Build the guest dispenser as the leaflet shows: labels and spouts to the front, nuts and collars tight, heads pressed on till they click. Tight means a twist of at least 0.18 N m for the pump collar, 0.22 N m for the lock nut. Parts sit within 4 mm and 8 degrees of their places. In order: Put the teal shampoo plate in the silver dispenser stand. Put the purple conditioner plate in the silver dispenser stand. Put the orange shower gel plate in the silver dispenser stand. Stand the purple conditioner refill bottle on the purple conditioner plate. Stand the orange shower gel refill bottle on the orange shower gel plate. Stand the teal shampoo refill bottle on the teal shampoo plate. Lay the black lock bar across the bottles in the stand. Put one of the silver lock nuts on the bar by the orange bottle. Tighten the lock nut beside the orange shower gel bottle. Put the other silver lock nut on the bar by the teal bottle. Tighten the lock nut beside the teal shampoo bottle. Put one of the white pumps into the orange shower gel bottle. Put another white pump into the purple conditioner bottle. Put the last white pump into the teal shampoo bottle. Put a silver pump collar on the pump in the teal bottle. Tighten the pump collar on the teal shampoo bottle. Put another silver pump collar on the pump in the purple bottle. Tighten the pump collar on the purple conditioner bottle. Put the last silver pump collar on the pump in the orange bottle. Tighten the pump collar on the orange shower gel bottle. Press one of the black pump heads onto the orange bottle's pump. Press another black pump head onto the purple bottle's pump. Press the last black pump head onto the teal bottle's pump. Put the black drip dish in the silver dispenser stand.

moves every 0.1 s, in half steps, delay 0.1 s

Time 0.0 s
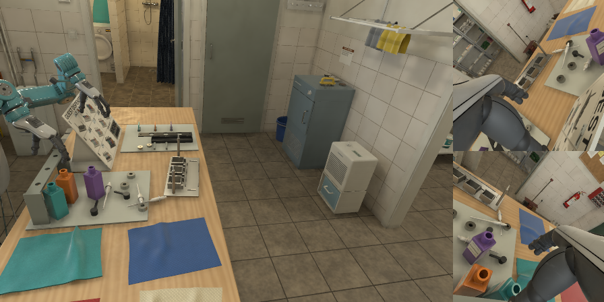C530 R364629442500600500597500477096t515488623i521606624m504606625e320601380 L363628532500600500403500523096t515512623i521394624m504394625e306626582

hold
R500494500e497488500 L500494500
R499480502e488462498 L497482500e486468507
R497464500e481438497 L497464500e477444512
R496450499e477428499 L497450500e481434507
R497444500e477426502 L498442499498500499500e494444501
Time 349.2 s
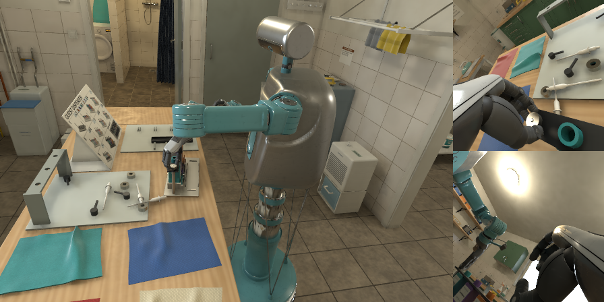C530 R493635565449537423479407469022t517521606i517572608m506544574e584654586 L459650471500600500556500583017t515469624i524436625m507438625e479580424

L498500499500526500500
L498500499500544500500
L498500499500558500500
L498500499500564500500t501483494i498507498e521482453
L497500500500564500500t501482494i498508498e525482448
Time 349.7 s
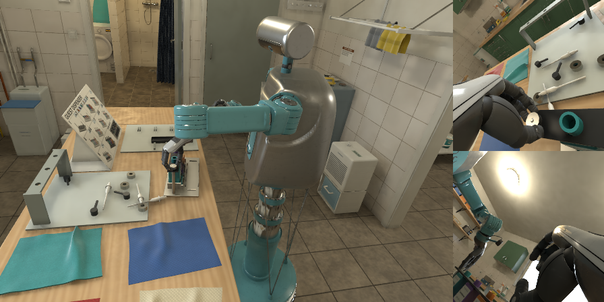C530 R494635565449537423479407469022t517521606i517572608m506544574e584654586 L459650471500600500577500563016t516469624i524437625m506438625e481579418

L497500500500566500500t501480493i498509498m500508497e532488443
L497500500502566501500t501478492i498510497m500509496e537492440
L497500500502566501500e539494444
L497498500500566500500t500478492e543494442
L498498499500566500500e545496446
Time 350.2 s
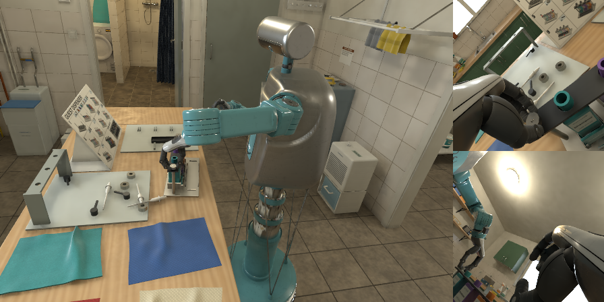C530 R494635565449537423479407469022t517521606i517572608m506544574e584655586 L459650471500600500600500509016t516469624i523437625m505439625e489576404

L500498500502566501500e543496452
L499498502501564498500e542504457
L499498502501564498500t500481494i499509497m500508497e537508466
L499500502500566500500t499485496i499507498m501506498e529508472
L500500500500566500500t499483494i499508497m501507497e521506481
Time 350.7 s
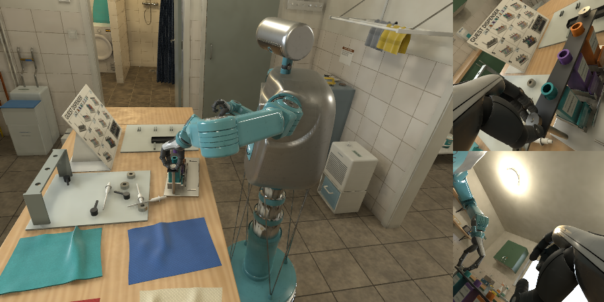C530 R493635565449537423479407469022t517521606i517572608m506544574e584655586 L459650471500600500587500451016t516469624i523437625m505439625e500576393

L500500500500566500500t500481493i498509497m501508496e513506487
L500500500500566500500t501478492i498510497m500510496e503500497
L500500500500566500500
L500500500500566500500t501479492
L500500500500566500500
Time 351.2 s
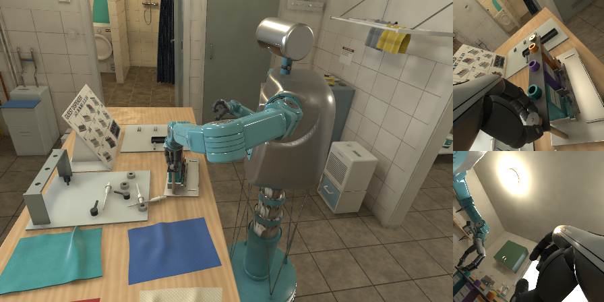C530 R493635565449537423479407469022t517521606i517572608m506544574e584655586 L459650471500600500545500411016t515469624i524437625m506438625e503577390

L499500502502568501500
L500500503502568501500
L502500501500566500500
L502500501500566500500e465508536
L503500500500566500500
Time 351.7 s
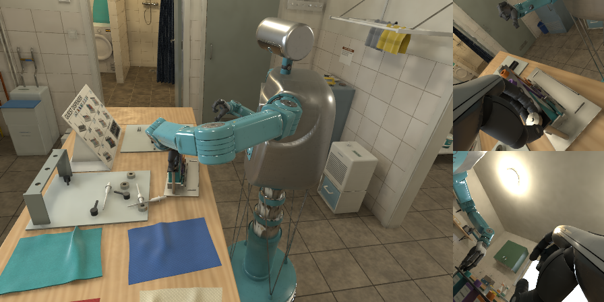C530 R493635565449537423479407469022t517521606i517572608m506544574e584655586 L459650471500600501487501401016t516468624i524437625m506438625e497581395

L503500500499566502500t499482494m500509497
L503500500497566500500t500479493m500510496
L503500500497568500500
L503500500500566500500e465500551
L503502500500566500500e469496552
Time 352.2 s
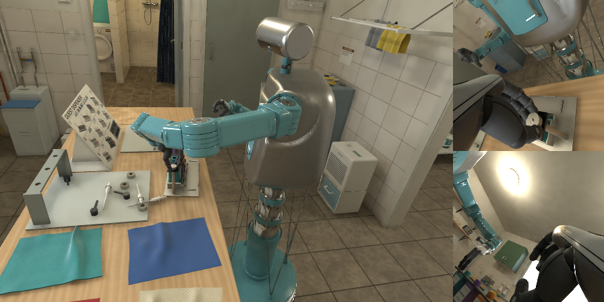C530 R493635565449537423479407469022t517521606i517572608m506544574e584655586 L459650471500600501433500426016t515469624i524437625m506438625e487584406

L503500500497566500500
L503500500497566500500
L501502498499566502500e477498549
L501500498499566502500e480486549
L501500498499566502500e483486546
